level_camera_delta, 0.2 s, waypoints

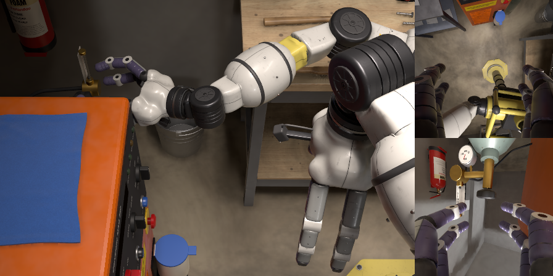R -308 1120 996, -92 19 35, -34 9 -94, 91, tips 30 -58 234, 29 59 234, -29 58 235, -29 -57 234. L 217 854 492, 0 100 0, 20 0 98, 202, tips 29 117 235, 29 -117 234, -29 -117 234, -29 117 234. Camera 2169, 0 80 60, 100 0 0

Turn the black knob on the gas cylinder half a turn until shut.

R575464490498480490499t500499500i500500500m500500500r500500500 L500500500500500500500
